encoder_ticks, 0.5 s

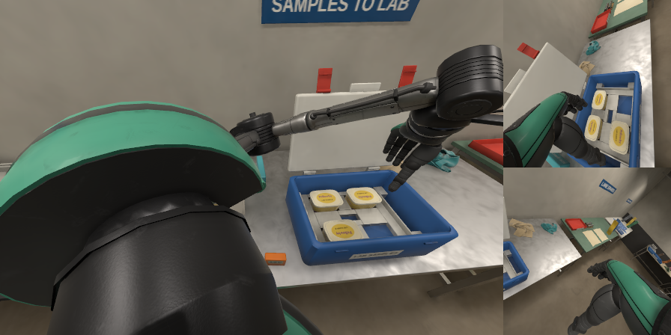R joints 122 31 -72 60 -102 101 -153, 547 -212 1501, 0 1 -100, 100 0 0, 96, tips 15 -12 123, 21 106 124, 4 106 125, -13 107 122, -28 104 102. L joints 65 41 -48 118 47 -113 70, 459 156 1200, -7 -2 -100, -94 -32 7, 93, tips 15 7 124, 21 -101 125, 4 -101 125, -12 -102 122, -28 -100 105. Torso joints 399. Base. Head 62 42. Camera 45 73 1465, 34 66 -67, 88 -47 -1
3439,2401,1230,2729,890,3193,308,96,15,-12,123,21,106,124,4,106,125,-13,107,122,-28,104,102,2787,2511,1505,3388,2581,758,2843,93,15,7,124,21,-101,125,4,-101,125,-12,-102,122,-28,-100,105,399,0,0,2048,2752,2525

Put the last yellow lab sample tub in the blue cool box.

3438,2401,1230,2727,890,3192,307,96,15,-12,123,21,106,124,4,106,125,-13,107,122,-28,104,102,2792,2782,1500,3507,2719,854,2888,96,15,10,124,21,-103,125,4,-104,125,-12,-104,122,-28,-103,104,399,0,0,2048,2751,2525
